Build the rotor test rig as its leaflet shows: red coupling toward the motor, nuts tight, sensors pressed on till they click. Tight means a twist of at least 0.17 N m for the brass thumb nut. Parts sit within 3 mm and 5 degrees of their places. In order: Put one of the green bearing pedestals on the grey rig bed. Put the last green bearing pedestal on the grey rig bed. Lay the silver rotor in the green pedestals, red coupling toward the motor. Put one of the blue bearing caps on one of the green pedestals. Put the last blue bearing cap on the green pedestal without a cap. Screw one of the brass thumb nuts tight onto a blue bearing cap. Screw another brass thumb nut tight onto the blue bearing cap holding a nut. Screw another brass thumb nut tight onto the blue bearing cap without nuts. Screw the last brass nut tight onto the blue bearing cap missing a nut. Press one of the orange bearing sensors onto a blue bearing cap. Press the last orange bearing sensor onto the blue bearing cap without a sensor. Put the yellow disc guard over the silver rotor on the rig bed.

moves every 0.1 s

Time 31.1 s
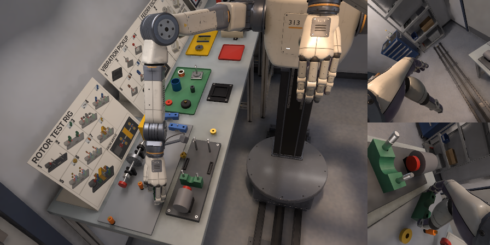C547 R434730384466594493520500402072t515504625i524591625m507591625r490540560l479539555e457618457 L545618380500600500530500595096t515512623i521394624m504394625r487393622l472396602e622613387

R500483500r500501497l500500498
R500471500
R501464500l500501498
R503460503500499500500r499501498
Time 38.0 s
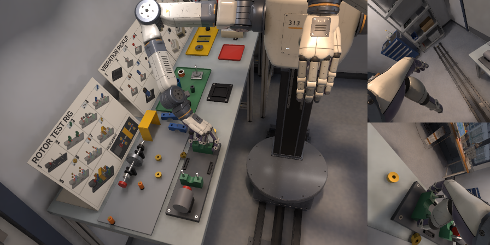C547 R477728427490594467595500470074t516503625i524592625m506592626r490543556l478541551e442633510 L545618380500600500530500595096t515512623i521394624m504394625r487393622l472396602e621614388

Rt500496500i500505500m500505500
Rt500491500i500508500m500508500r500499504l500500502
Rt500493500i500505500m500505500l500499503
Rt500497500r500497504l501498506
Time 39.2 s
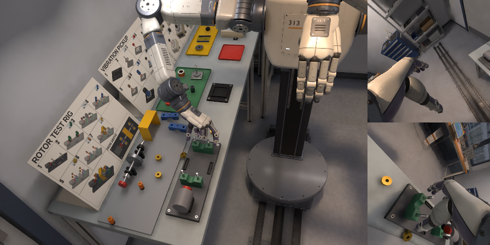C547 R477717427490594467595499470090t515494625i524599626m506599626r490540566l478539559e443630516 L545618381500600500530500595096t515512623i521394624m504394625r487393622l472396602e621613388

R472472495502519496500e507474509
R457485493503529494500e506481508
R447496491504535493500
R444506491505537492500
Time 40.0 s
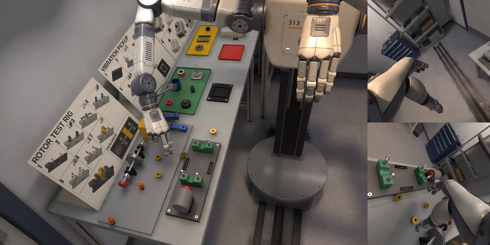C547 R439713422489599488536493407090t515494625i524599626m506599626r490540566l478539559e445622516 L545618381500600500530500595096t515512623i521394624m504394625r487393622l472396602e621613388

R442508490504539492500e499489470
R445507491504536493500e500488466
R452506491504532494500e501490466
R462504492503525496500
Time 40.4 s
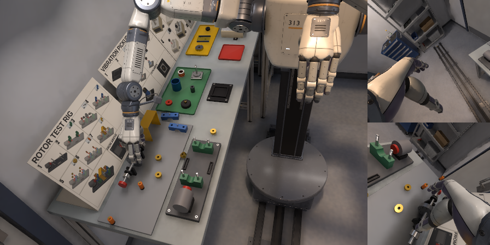C547 R417716419497600498486498401090t515494625i524599626m506599626r490540566l478539559e444618504 L545619380500600500530500595096t515512623i521394624m504394625r487393622l472396602e621614388

R475503495502517497500
R486502497501510499500
R495501499500504500500
R499500500
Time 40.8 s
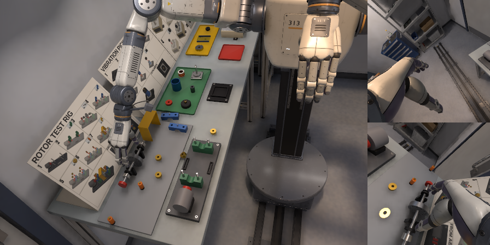C547 R410717418500600500469500405090t515494625i524599626m506599626r490540566l478539559e445617498 L545618380500600500530500595096t515512623i521394624m504394625r487393622l472396602e621614388

hold
hold
R500509500t500506500i499493500m500493500
R500516500t500511500i499489500m500489500
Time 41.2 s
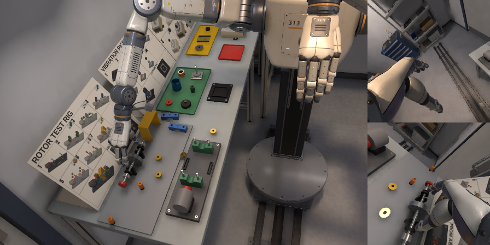C547 R410717418499600500470500405087t515496625i524597626m506598626r490540566l478539559e445618498 L545618381500600500530500595096t515512623i521394624m504394625r487393622l472396602e621614388

R500518501i500489500m500488500
R499513500t499509500i500490500m500488500
R500507500t499509500i500489500m500488500
R500502500t500509500i500489500m500488500
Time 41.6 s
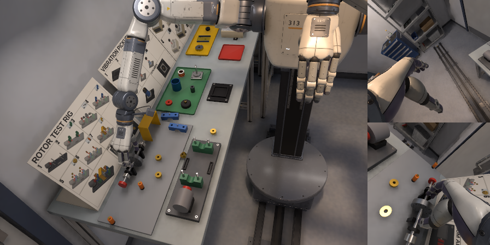C547 R410723418500600500470500405058t515509625i524582626m506582626r490540566l478539559e444622497 L545619380500600500530500595096t515512623i521394624m504394625r487393622l472396602e621614388

Rt500508500i500489500m500493500
Rt500509500i500494500m500494500
Rt500499500i500498500m500498500
Rt501509498i500494499m500492498r500500499l501500499
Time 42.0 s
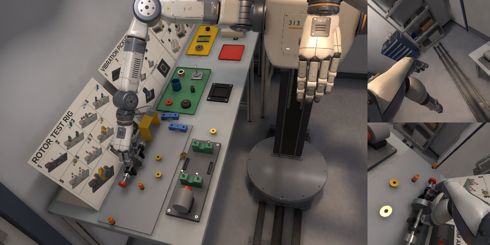C547 R410723418500600500470500405040t515517625i524573626m506573626r490540566l478539559e444622497 L545618380500600500530500595096t515512623i521394624m504394625r487393622l472396602e621614388

Rt500503500i500499500m500499500r499500500l501500501
Rt500507499i500496499m500497499r500500499l501500500
Rt500503500i500496500m500496501r500500501l500500501
Rt500505500m500496500
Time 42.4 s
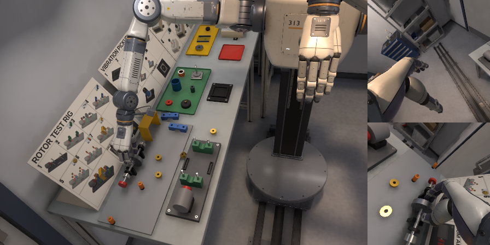C547 R410723418500600500470500405030t515523624i524568625m506568625r490540566l479539559e444622497 L545618380500600500530500595096t515512623i521394624m504394625r487393622l472396602e621614388

Ri500496500m500496500
Rt500504500i500496500m500495500
Rt500504500i500496500
Rt500504500i500496500m500495500
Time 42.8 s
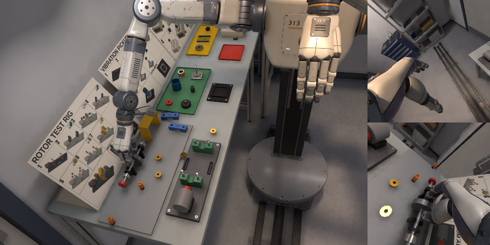C547 R410723418500600500470500405020t515528624i524563625m506562625r490540566l479539560e444622497 L545618380500600500530500595096t515512623i521394624m504394625r487393622l472396602e621614388

Rt500504500i500496500m500495500
Rt500504500i500496500m500495500
Rt500504500i500495500m500500499
Rt499504500i500495500m500501499
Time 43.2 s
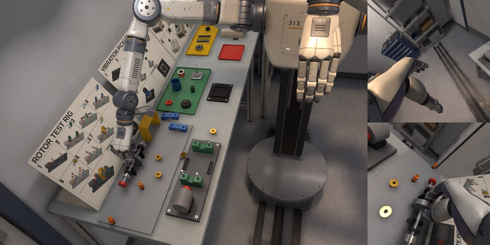C547 R410723418500600500470500405012t516532625i524559626m506559626r490540566l479539560e444622497 L545619380500600500530500595096t515512623i521394624m504394625r487393622l472396602e621614388

Rt501512496i499495498m500493497r500500499l500500499
Rt503526489i497488494m499486494r500500497l500500497
Rt505537480i496480490m499480490
Rr500500497l501500497
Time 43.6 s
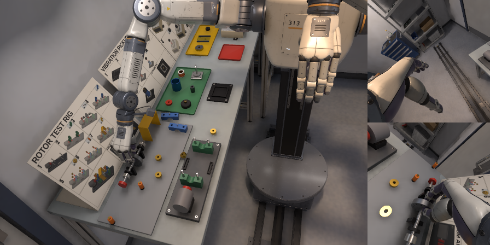C547 R410723418500600500470500405008t515535624i524558625m505558625r490540564l478539557e444622497 L545619380500600500530500595096t515512623i521394624m504394625r487393622l472396602e621614388

Rt505536481r500500497l501501498e499504505
Rm503481490r500500497l501501498e498507509
Rr500500497l500500498e497511511
Rr500500497l500500498e497513513
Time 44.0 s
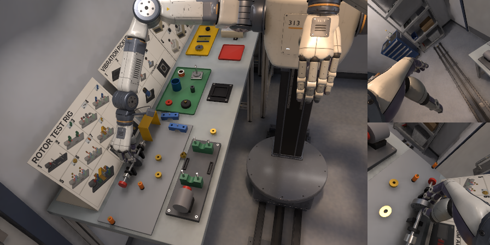C547 R410723418499600500470500405007t516534624i528557625m504557625r490540561l479540555e443624500 L545618380500600500530500595096t515512623i521394624m504394625r487393622l472396602e621613388

R501500500e497515513
Ri492481491r500501497l500501498e498515514
Re498514510
R501499500
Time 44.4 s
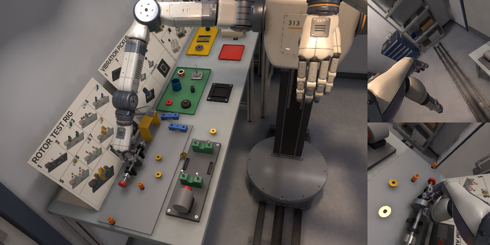C547 R410723418499600500469500405007t517534624i531556624m505556624r490541557l478541552e442630504 L545619380500600500530500595096t515512623i521394624m504394625r487393622l472396602e621614388

R502494501i489481491m500483491r500501499l500501499
R503484500
R511475498i491480490m501482490r499501499e501498515
R528473495499500500500t506537481i495480490m503480488r499502499
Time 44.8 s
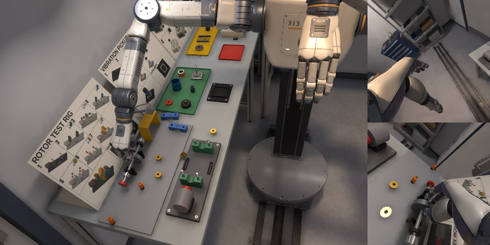C547 R411719418500600500470500405008t515535624i524558625m502557625r490542556l478542551e442629508 L544619380500600500530500595096t515512623i521394624m504394625r487393622l472396602e621614388

R544476494499500500500
R554479492
R557482492499500500500i498480491m498482490e502493506
R558486492499500500500
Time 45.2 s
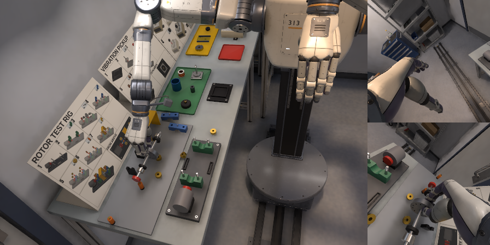C547 R431711415499600499470499405007t517534624i521558625m508556625r490543556l478542551e443625512 L545618380500600500530500595096t515512623i521394624m504394625r487393622l472396602e621613388

R557487492498500500500
R556487493t503537481m497484491
R557487493499500500500
R557486492499500500500
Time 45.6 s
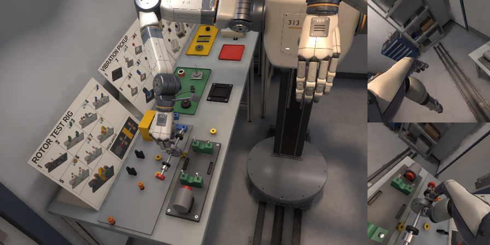C547 R453706412499600497469497405008t517534624i521558625m509556625r490543556l478542551e443624510 L545619381500600500530500595096t515512623i521394624m504394625r487393622l472396602e621613388

R553491492
R542502494499500500500e502489472
R527512497t502536481i499481491m496483490e501496476
R512515499e500502485
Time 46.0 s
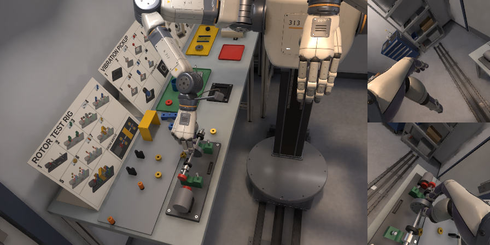C547 R470707409498600496470496405008t517534624i521557625m509556625r490543556l478542551e444620499 L545619380500600500530500595096t515512623i521394624m504394625r487393622l472396602e621613388

R503511500e499504494
Re500503498
hold
hold
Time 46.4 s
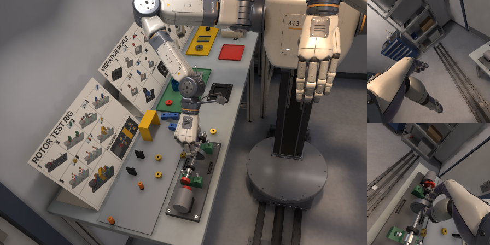C547 R471710409498600496469496405008t517534624i521557625m509556625r490543556l478542551e444621497 L545619380500600500530500595096t515512623i521394624m504394625r487393622l472396602e621614388

hold
R500498501499500500500
R499500501497498500500
R499503501495496501500
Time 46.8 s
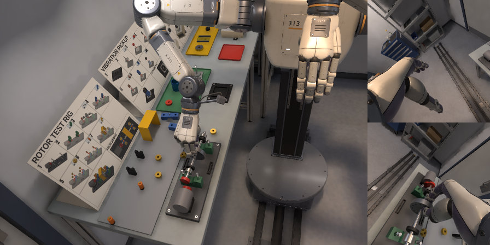C547 R471710409498600495470495405008t517534624i521557625m509556625r490543556l478542551e443622499 L545619380500600500530500595096t515512623i521394624m504394625r487393622l472396602e621614388

R499504501493494502500t501537481i499482492m496482489
R499504501493494503500
R500504501
R500505501
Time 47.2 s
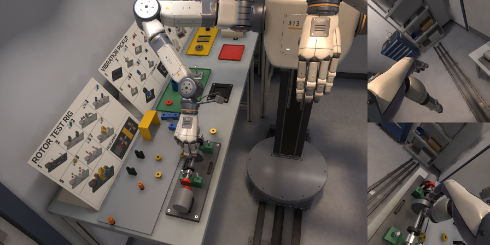C547 R470713409496599487477486404008t515534624i522558625m504556625r490543556l478542551e442628503 L545619380500600500530500595096t515512623i521394624m504394625r487393622l472396602e621614388

R501505500
R501504500
R501504500
R500504500
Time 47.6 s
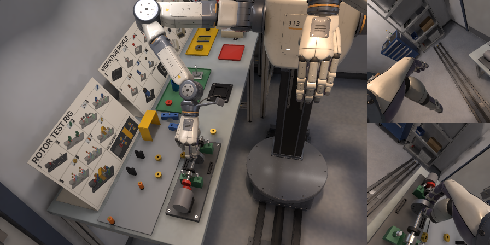C547 R470715409496599487477486404008t515534624i522558625m504556625r490543556l478542551e442628501 L545619380500600500530500595096t515512623i521394624m504394625r487393622l472396602e621614388

R500504500e500499496
R500504501e501499495
R501504501e501498494
R501504500t502536482m501481489
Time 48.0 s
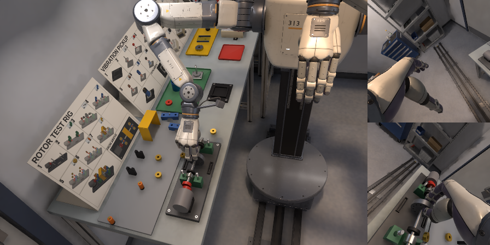C547 R470718409496599487477486404008t515534624i522558625m504556625r490543556l478542551e442628500 L545619380500600500530500595096t515512623i521394624m504394625r487393622l472396602e621614388

R501504500
R500504501
R500504501
Re501498496
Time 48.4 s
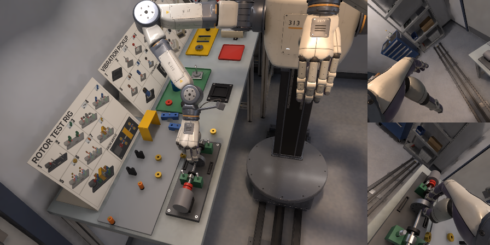C547 R470720409496599487477486404008t515534624i522557625m506556625r490543556l478542551e442629498 L545619380500600500530500595096t515512623i521394624m504394625r487393622l472396602e621614388

R500501500
hold
hold
R500499500
hold
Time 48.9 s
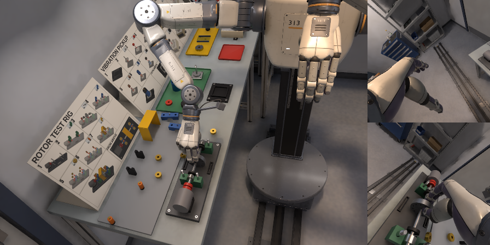C547 R470720409496599487477486404008t515534624i522557625m506556625r490543556l478542551e442628497 L545619380500600500530500595096t515512623i521394624m504394625r487393622l472396602e621614388

hold
hold
R500498500
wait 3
Rt500536482i498482492m498481488
R500500500t499521492i499490496m499489494
Rt500502500i500499500m500499500
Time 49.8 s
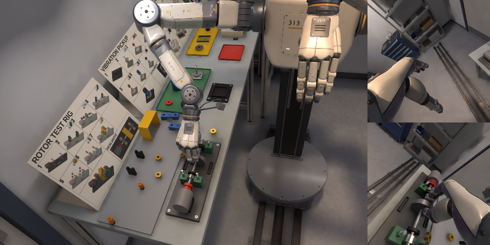C547 R470720409496599487477486404008t515534624i522557625m507556625r490543556l478542551e442628497 L545618380500600500530500595096t515512623i521394624m504394625r487393622l472396602e621614388

Rt500498500i500502500m500502500
Rt500497500i499504500m500504500
Rt500493499i500509499m500510499r500499502l500499501
Rt500480499i500521500m499522500r500498504l501498503
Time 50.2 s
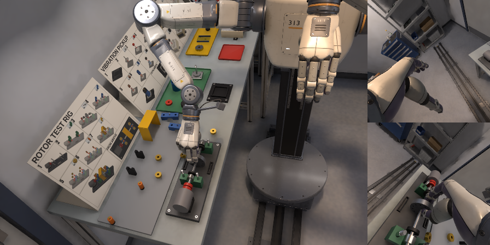C547 R470720409496599487477486404017t516530624i522562625m507562625r490543556l478542551e442628497 L545618381500600500530500595096t515512623i521394624m504394625r487393622l472396602e621614388

Rt500471500i501528501m500526501r501497505l501498506
Rt499478500i501522500m500523500r500499506l500500504
Rl500500502
Rt500497500r500501503l500500502
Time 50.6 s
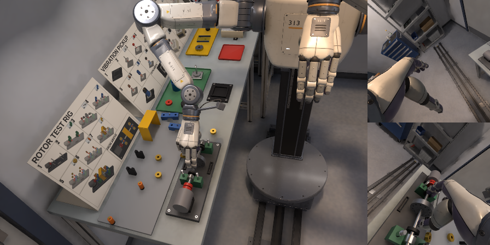C547 R470720409496599487477486404072t515503624i523590625m507590625r490540563l478540556e442628497 L545618380500600500530500595096t515512623i521394624m504394625r487393622l472396602e621614388

Rr500500502
Rr500500502
R500496500l500500501
R500487500
